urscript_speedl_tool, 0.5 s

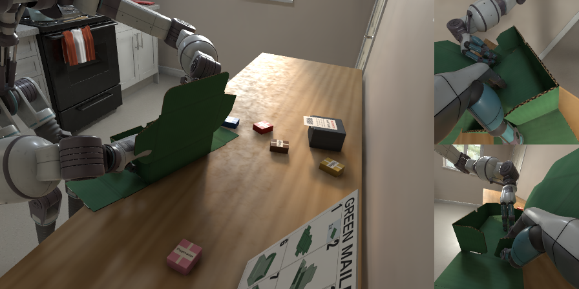R -188 521 713, -3 88 48, 71 -32 62, 0, tips 22 46 152, 30 63 155, 6 64 154. L -62 544 878, 16 98 -14, 55 3 83, 115, tips 23 11 151, 30 -120 156, 6 -130 154. Base. Camera 1416, 4 52 85, 100 -7 0

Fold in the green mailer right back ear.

speedl(in_tool([0.002, 0.004, -0.002, 0.22, -0.49, -0.15]), a=5) # right
rq_move(255) # right
set_thumb([0.000, 0.000, 0.000]) # right
set_index([0.000, 0.000, 0.000]) # right
set_middle([0.000, 0.000, 0.000]) # right
speedl(in_tool([0.000, 0.000, 0.000, 0.00, 0.00, 0.00]), a=5) # left
rq_move(14) # left
set_thumb([0.000, 0.000, 0.000]) # left
set_index([0.000, -0.004, -0.002]) # left
set_middle([0.000, 0.000, 0.000]) # left
set_base([0.000, 0.000, 0.000])
